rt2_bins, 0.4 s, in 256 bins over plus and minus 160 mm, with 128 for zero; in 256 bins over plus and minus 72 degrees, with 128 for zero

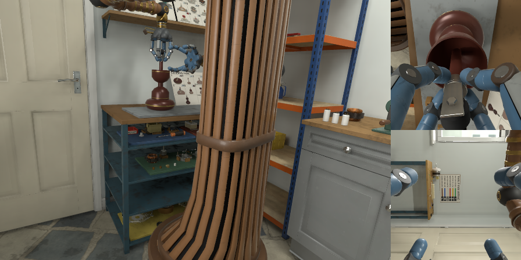R 395 -109 1188, 0 100 0, 70 0 71, 140, tips 0 -80 179, 80 0 179, 0 80 179, -80 0 179. L 589 -149 1188, -1 0 -100, 82 57 0, 25, tips 0 22 178, 23 0 179, 0 -23 179, -22 0 178. Base. Camera -639 834 1123, 66 -71 -24, -73 -69 6

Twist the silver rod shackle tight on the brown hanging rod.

0 128 128 128 128 128 128 72 128 128 128 128 128 128 128 128 128 128 128 128 128 128 128 128 128 56 241 128 128 128 128 128 128 128 128 128 128 128 128 128 128 128
